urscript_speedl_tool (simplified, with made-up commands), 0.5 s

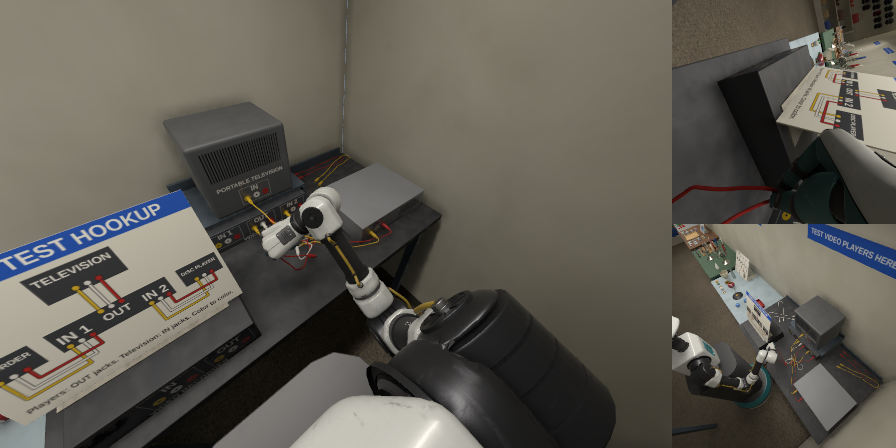R -164 516 375, -41 83 37, -67 0 -74, 0, tips 15 43 125, 17 52 126, 7 45 63, -10 43 56, -22 42 51. Base. Head -38 45. Camera 668, 1 73 69, 100 -1 0

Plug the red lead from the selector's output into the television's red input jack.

speedl(in_tool([0.025, -0.003, 0.007, -0.01, 0.00, -0.02]), a=5)
rq_move(255)
set_thumb([0.000, 0.000, 0.000])
set_index([0.000, 0.000, 0.000])
set_middle([0.000, 0.000, 0.000])
set_ring([0.000, 0.000, 0.000])
set_little([0.000, 0.000, 0.000])
set_base([0.000, 0.000, 0.000])
set_head([0.00, 0.00])
